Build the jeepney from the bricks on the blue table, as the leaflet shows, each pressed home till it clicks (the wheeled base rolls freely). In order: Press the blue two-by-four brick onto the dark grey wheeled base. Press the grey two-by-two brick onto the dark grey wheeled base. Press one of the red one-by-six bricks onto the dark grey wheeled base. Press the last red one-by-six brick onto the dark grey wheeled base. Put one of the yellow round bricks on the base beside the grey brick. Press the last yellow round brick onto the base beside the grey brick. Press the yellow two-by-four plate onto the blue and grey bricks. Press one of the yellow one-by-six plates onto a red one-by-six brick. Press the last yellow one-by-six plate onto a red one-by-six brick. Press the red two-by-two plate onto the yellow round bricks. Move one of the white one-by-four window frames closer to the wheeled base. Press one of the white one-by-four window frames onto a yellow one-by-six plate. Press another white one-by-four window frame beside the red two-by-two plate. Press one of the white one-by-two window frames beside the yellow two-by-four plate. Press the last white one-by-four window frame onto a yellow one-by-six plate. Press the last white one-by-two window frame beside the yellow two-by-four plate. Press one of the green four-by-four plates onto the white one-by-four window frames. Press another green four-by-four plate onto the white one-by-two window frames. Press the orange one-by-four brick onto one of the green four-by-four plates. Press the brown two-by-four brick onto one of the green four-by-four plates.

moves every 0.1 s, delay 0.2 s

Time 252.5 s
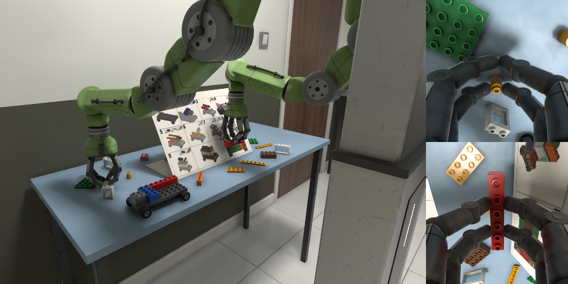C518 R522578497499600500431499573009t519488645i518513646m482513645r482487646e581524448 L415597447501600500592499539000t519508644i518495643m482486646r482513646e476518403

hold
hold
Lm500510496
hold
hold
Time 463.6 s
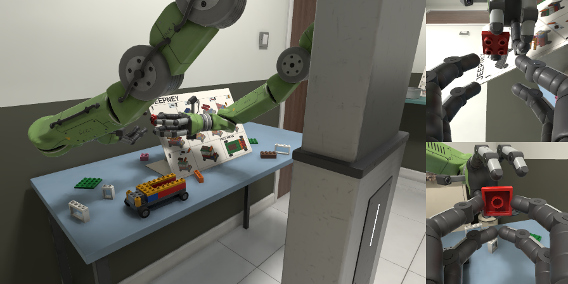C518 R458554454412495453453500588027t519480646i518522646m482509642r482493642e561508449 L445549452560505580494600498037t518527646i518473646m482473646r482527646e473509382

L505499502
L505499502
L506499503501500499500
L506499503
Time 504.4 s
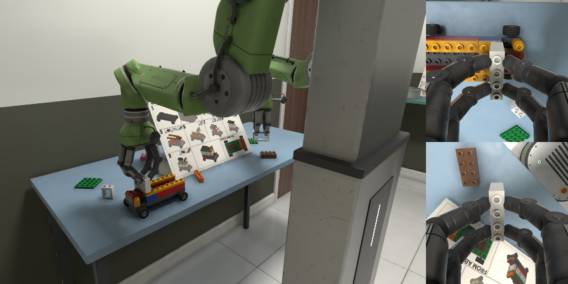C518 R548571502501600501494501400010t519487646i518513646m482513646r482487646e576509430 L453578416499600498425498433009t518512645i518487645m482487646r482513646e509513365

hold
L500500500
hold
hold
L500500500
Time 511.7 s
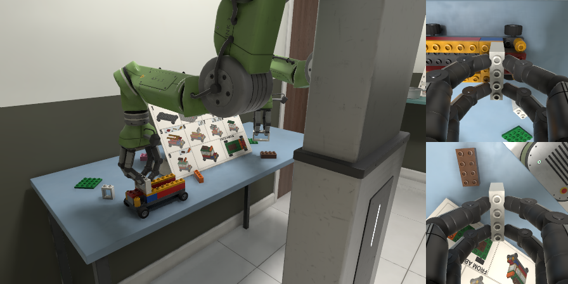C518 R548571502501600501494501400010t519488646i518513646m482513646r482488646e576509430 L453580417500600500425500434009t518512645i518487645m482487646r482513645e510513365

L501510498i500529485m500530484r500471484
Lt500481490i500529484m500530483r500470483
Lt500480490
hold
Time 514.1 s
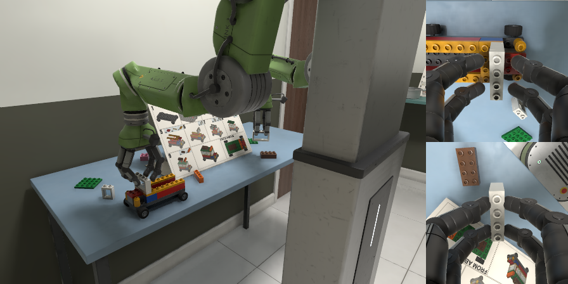C518 R548571502501600500494501400010t519488646i518513646m482513646r482488646e576509430 L453580417500600500425500434032t518524646i518476646m482476646r482524646e510513365

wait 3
L501499499
L501497500
L500495500
L500494499
L501493499
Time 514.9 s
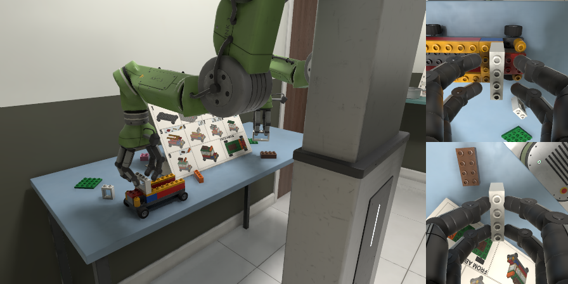C518 R548571502501600500494501400010t519488646i518513646m482513646r482488646e576509430 L453579417500600500425500434034t518525647i518475647m482475646r482525646e510513365

L501493500
L500493500
L500493500
L500494499
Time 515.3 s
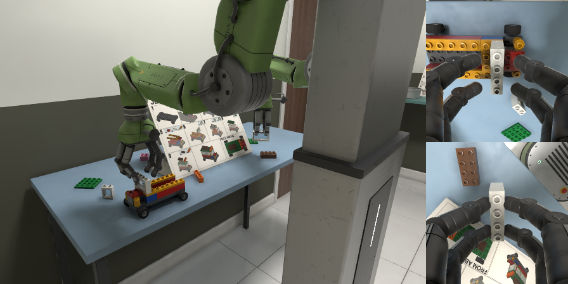C518 R548571502501600500494501400010t519488646i518513646m482513646r482488646e576509430 L453576417500600500425500434034t518525647i518475647m482475646r482525646e510513365

hold
hold
L500499500
hold
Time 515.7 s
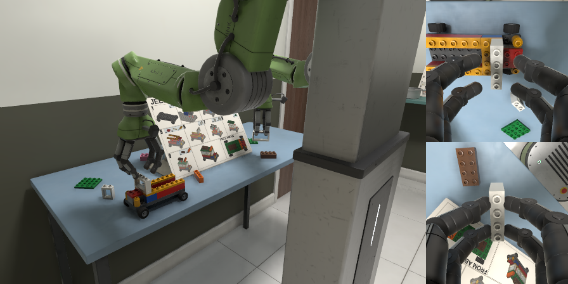C518 R548571502501600500494501400010t519488646i518513646m482513646r482488646e576509430 L453574417500600500425500434034t518525647i518475647m482475646r482525646e510512365

hold
L496499502
L490497505
L482495510500497500500
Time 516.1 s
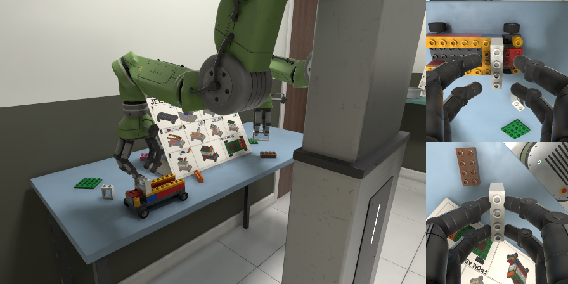C518 R548571502501600501494501400010t519488646i518513646m482513646r482488646e576509430 L452574417500600500425500434034t518525647i518475647m482475646r482525646e509512365

L475495514500494500500
L474499514500489500500
L477504510500485500500
L481507508500484500500
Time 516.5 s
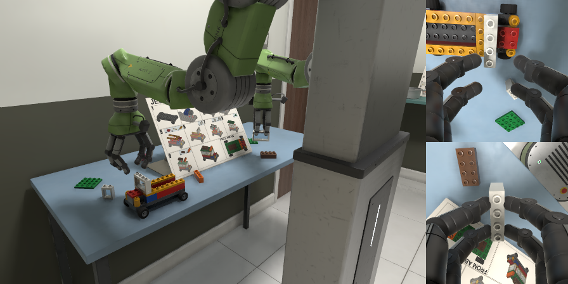C518 R548571502501600501494501400010t519488646i518513646m482513646r482488646e576509430 L443573422500600500431500428034t518525647i518475647m482475646r482525646e501513372

L482508507500484501500
L483508506500483501500
L483508506500483501500
L483508507500483501500
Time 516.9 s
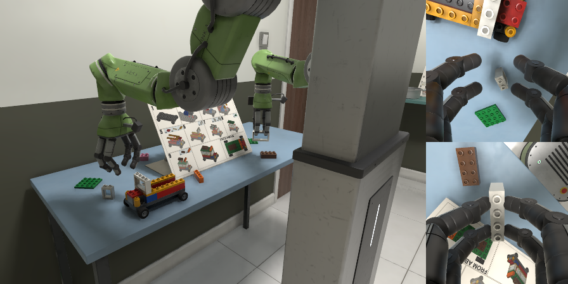C518 R548571502501600501494501400010t519488646i518513646m482513646r482488646e576509430 L435576426501600499451500413034t518525647i518475647m482475646r482525646e495513378

L482509507500484501500
L482510507500484501500
L483511507500484501500
L488514505501487500500
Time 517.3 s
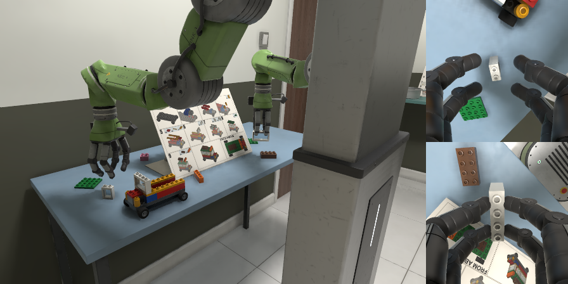C518 R548571502501600500494501400010t519488646i518513646m482513646r482488646e576509430 L427580429500600499473499404034t518525647i518475647m482475646r482525646e488513383

L492516503501491500500
L496515501
L499512500500499501500
L501508499
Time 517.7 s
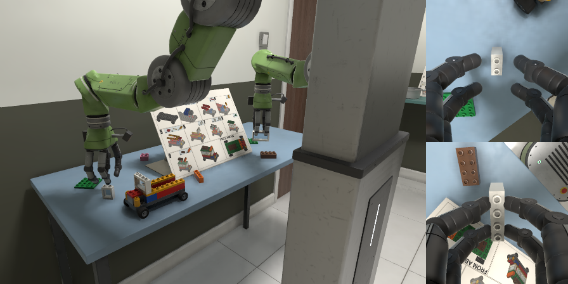C518 R548571502501600500494501400010t519488646i518513646m482513646r482488646e576509430 L423587431501600500487500401034t518525647i518475647m482475646r482525646e484513385

L501505499
hold
hold
hold
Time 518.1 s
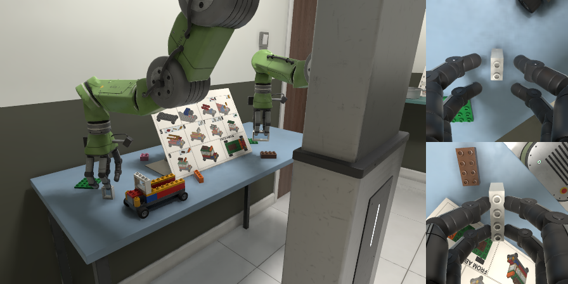C518 R548571502501600500494501400010t519488646i518513646m482513646r482488646e576509430 L423590431500600499487499401034t518525647i518475647m482475646r482525646e484514386

L501500500
L501501500
L501503499
L502504499t500499500m500501500r500499500
L502504499t500496499i500506498m500505499r500496499
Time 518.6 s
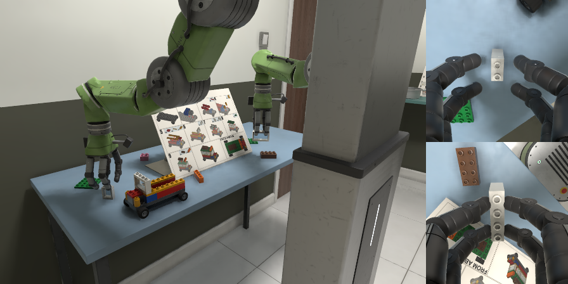C518 R548571502501600500494501400010t519488646i518513646m482513646r482488646e576509430 L423590431500600499487499401034t518525647i518475647m482475646r482525646e484514386

L501504500t500498500i500502500m500502500r500499500
L501504500t500497499i500504499m500503499r500497499
L501503500t500495498i500508498m500507498r500493498
L501502499t501500500i500501500m500500501r500500501
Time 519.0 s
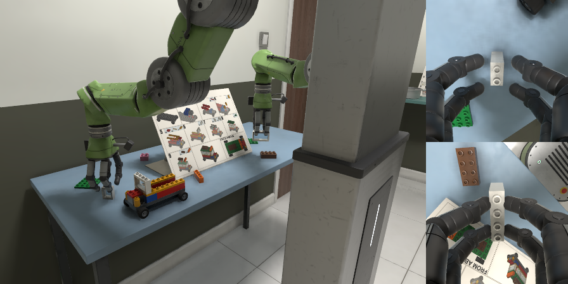C518 R548571502502600500494501400010t519488646i518513646m482513646r482488646e576509430 L423592431500600499487499401028t518522646i518478646m482477646r482523646e484514386

L500502499t500498500i500504500m500504500r500497500
Lt500503502i500495502m500497502r500503502
hold
hold
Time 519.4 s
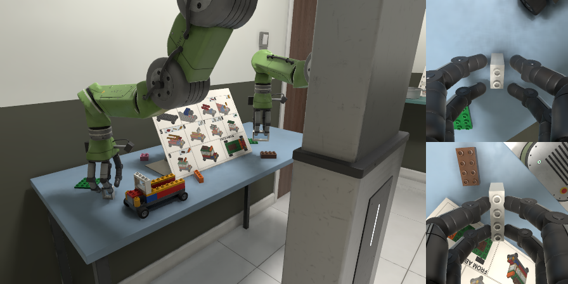C518 R548571502501600500494501400010t519488646i518513646m482513646r482488646e576509430 L423593431500600499487499401022t518520646i518482646m482480646r482520646e484514386

hold
L501500499
hold
L501500499
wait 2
Lt500494500i500506500m500506500r500494500
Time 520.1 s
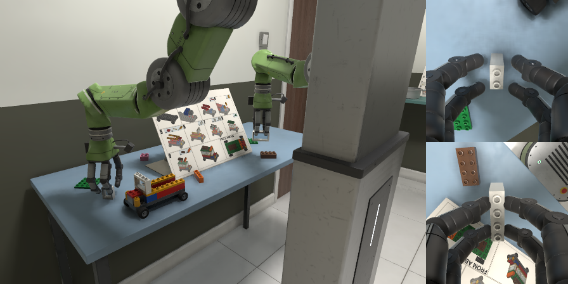C518 R548571502501600500494501400010t519488646i518513646m482513646r482488646e576509430 L423594431500600499487499401028t518522647i518478647m482478647r482522647e484514386

Li500511500r500490500
Lt500494500i500506500r500495500
Lt500494500i500506500m500506500r500495500
Lt500497499i500504499m500504499r500496499
Lt500491496i500514495m500513495r500486495
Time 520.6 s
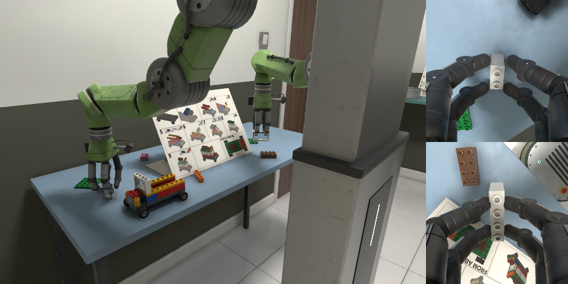C518 R548571502502600500494501400010t519488646i518513646m482513646r482488646e576509430 L423594431500600499487499401014t518515647i518486647m482484647r482515647e484514386

Lt500487494i500520491m500520491r500480491
Li500518492m500518492r500482492
Li500516492m500518492r500482492
Li500510495m500516493
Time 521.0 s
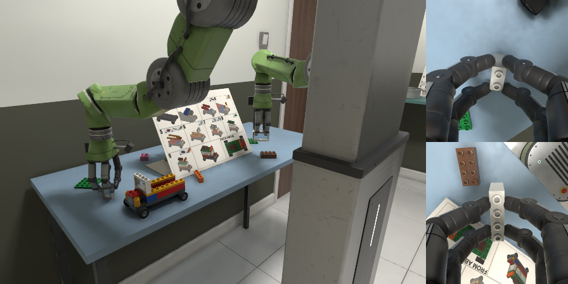C518 R548571502502600500494501400010t519488646i518513646m482513646r482488646e576509430 L423594431500600499487499401000t519509644i518496643m482489645r482508645e484514386

Lt500497499i500502499m500508497r500497499
Li500501500m500507498r500498500
Lt500498500m500506498r500499500
Li500501500
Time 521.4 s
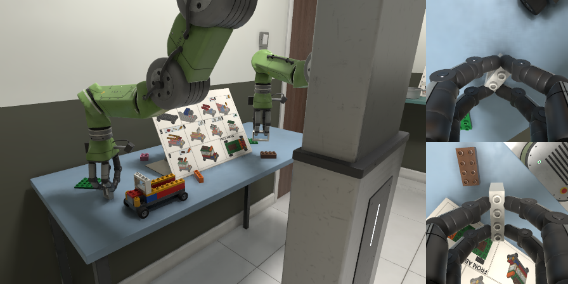C518 R548571502501600500494501400010t519488646i518513646m482513646r482488646e576509430 L423594431500600499487499401000t519509645i518496643m482490645r482506644e484514386

Lt499498499i500501500m500504498r500499499
Lt499499500i500499501m500503499
Li500498501m500502500r500501500
Lt500499500i500499500m500501500
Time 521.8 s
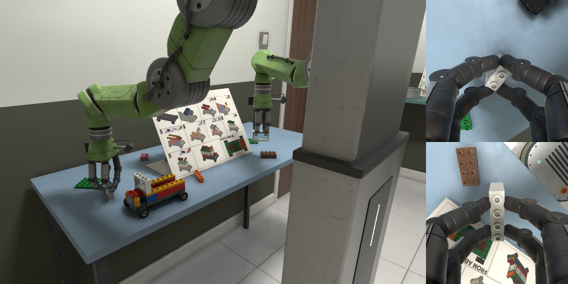C518 R548571502502600500494501400010t519488646i518513646m482513646r482488646e576509430 L423594431500600499487499401000t519510645i518495644m482489645r482507644e484514386

Lt500499499i500501499r500499500
Rt500517492i500477489m500479490 Lt500500499i500500499m500500499r500501500
Lt500502499i500499499m500499499
Lt500502500i500497500m500498499r500503500
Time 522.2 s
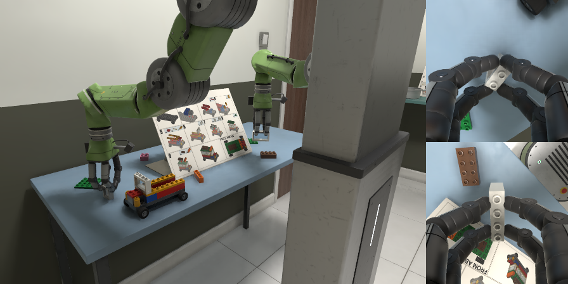C518 R548571502501600500494501400010t519488646i518513646m482513646r482488646e576509430 L423594431500600499487499401000t519511646i518495644m482489646r482508645e484514386

Lt500503500i500496500m500497500r500503500
Lt500510501i500488502m500490501r500511501
Lt500516501i500482502m500484501r500517502
Lt500517501i500479502m500483501r500520502
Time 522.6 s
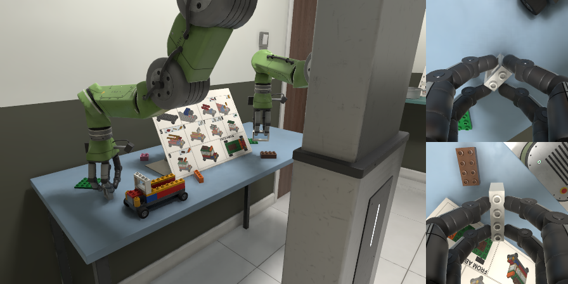C518 R548571502502600500494501400010t519488646i518513646m482513646r482487646e576509430 L423594431500600499487499401009t519515646i518490644m482485646r482512645e484514386

Lt500511500i500484501
Lm500494500
hold
Lr500502500
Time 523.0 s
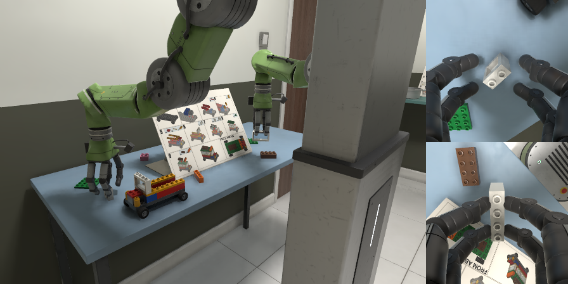C518 R548571502501600500494501400010t519488646i518513646m482513646r482487646e576509430 L423594431500600499487499401046t519532646i518470646m482469647r482530647e484514386

hold
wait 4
L500500500500502500500
L500500500500504500500
L500499501500508500500
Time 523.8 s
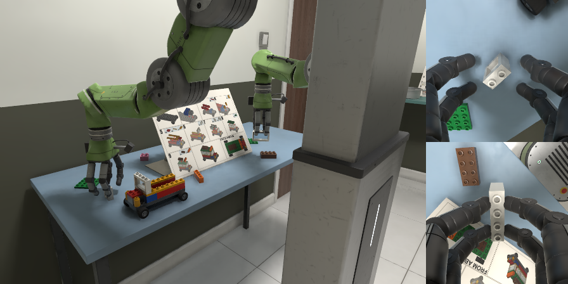C518 R548571502501600500494501400010t519488646i518513646m482513646r482487646e576509430 L423594431500600499486499401047t519532646i518469646m482468647r482532647e484514386

L499499501500511500500
L499499501500514500500
L499499500500516500500
L499499501501516500500
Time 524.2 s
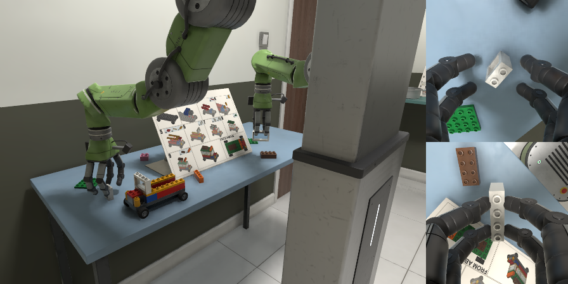C518 R548571502501600500494501400010t519488646i518513646m482513646r482487646e576509430 L423594431500600499471499404047t519532646i518469646m482468647r482532647e483514386

L499499502501516500500
L499499502500516501500
L499499502500516501500m500501500r500499500
L499500502500516500500t500499500
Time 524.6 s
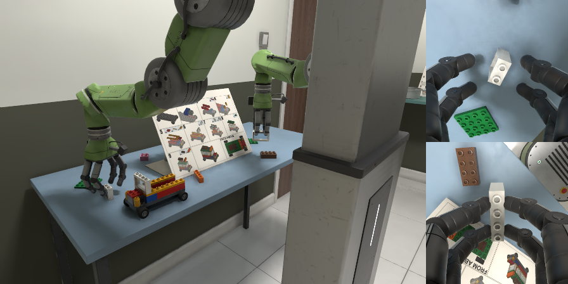C518 R548571502501600500494501400010t519488646i518513646m482513646r482487646e576509430 L422594432500600500449500414047t519532646i518469646m482468647r482532647e482514387

L499500502500516500500t500498500i500502500m500503500r500497500
L498500501500514500500i500503500m500504499r500496499
L498499502500511500500t500492499i500513498m500513497r500487497
L498499502500507500500t500496500i500503500m500504500r500496500
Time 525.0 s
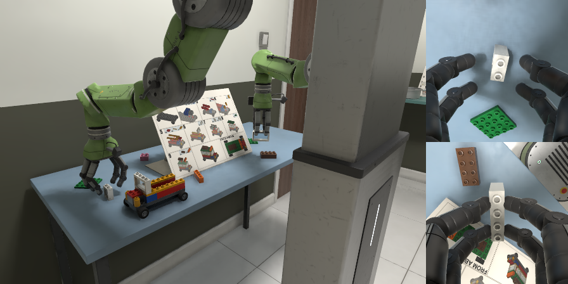C518 R548571502501600500494501400010t519488646i518513646m482513646r482487646e576509430 L421594433500600500431500428045t519531646i518470646m482470646r482530647e482514388

L499499501500505500500t500496501i500504501m500503501r500497501
L500499500500503500500t500497501m500500502r500500502
L500499500t500495499i500508499m500507499r500493499
L500500500500501500500t500498500i500502500m500501500r500499500
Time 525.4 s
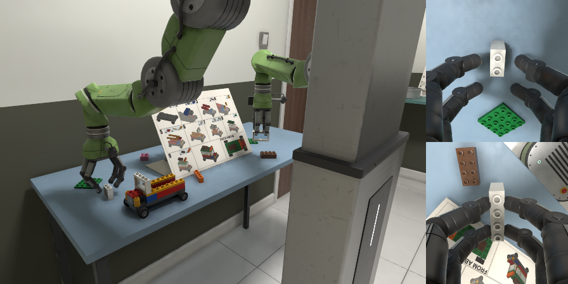C518 R548571502501600500494501400010t519488646i518513646m482513646r482487646e576509430 L421594434500600500425500434034t519525647i518475647m482476647r482524647e481514388

L501500500
hold
hold
Lt500497500i500503500m500502500r500497500
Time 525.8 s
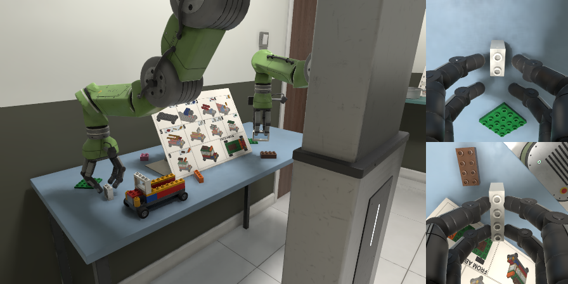C518 R548571502502600500494501400010t519488646i518513646m482513646r482487646e576509430 L421594434500600500424500434029t519523647i518478647m482477646r482523646e480514389

Lt500491500i500508500m500508500r500492500
Lt500495500i500502500m500503500r500497500
Lt500493498i500510497m500511497r500490497
Lt500498500i500502500m500502500r500498500
Lt500496500i500504500m500504500r500496500
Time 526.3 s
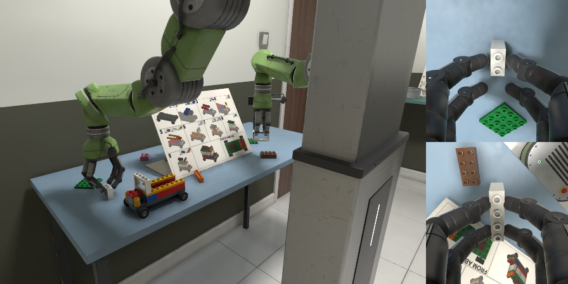C518 R548571502501600500494501400010t519488646i518513646m482513646r482487646e576509430 L421594434500600500424500434017t519516646i518483646m482483646r482517646e480514388

Lt500502501i500497502m500502502
Li500498501m500503501r500497501
Lt500492497i500511496m500509496r500490496
Lt500482493i500524489m500520490r500479490
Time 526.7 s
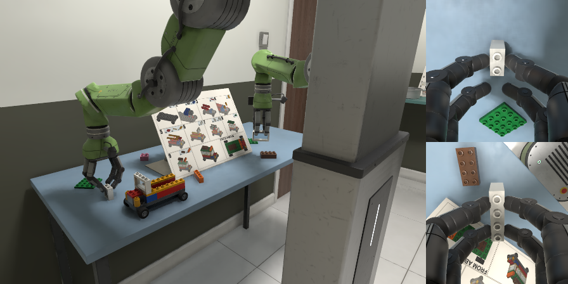C518 R548571502501600500494501400010t519488646i518513646m482513646r482487646e576509430 L421594434500600500424500434016t519516647i518484647m482487647r482514646e480514389

Lt500478490i500530484m500525485r500474485
Lt500482492i500526487m500518491r500483491
Lt499483493i500524489m500515493r500485493
Lt499485493i500522490m500513494r500487494
Lt500486494i500520491m500512495r500489495
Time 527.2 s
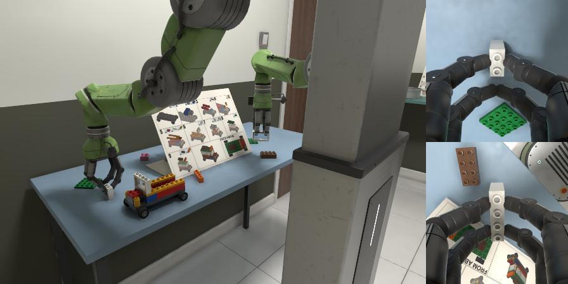C518 R548571502501600500494501400010t519488646i518513646m482513646r482487646e576509430 L421594434500600500424500434009t519512646i518487646m482494643r482505643e480514389

Lt500488494i500519492m500510495r500490495
Lt500489495i500517493m500508496r500492496
Li500516494m500507497r500493497
Lt500490496i500515494r500494497
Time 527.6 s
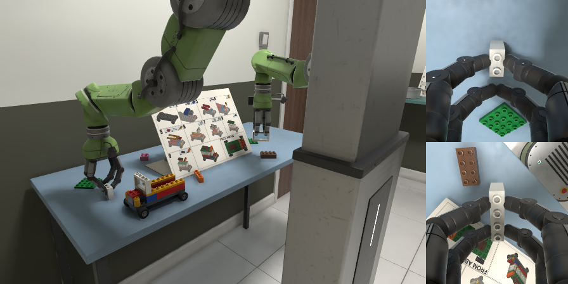C518 R548571502501600500494501400010t519488646i518513646m482513646r482487646e576509430 L421594434500600500424500434010t518513646i518487646m482494644r482505643e480514388

Lm500506497
hold
Lt500491496i500514494r500495497
L500498499r500495498
L500496499m500505498
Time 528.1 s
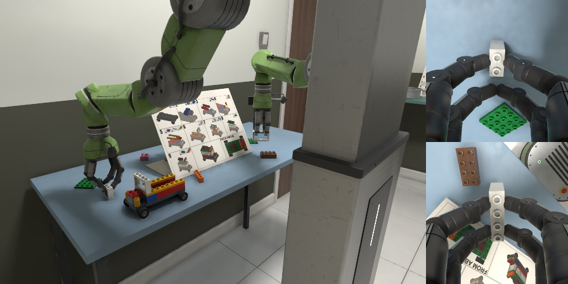C518 R548571502501600500494501400010t519488646i518513646m482513646r482487646e576509430 L421594434500600500424500434010t518513646i518486646m482494644r482506643e480514388

L501494500t500490496i499515494m500506497r500494497
L503492500500502500500
L507489500500508500500
L511488501500514500500
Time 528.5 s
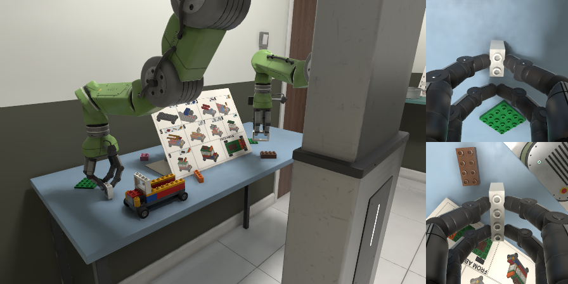C518 R548571502502600500494501400010t519488646i518513646m482513646r482487646e576509430 L421592434500600500424500435010t518513646i518486646m482494643r482506643e481514388

L513490502500517500500
L513491501500518500500
L513491501500518500500
L513491501500518500500
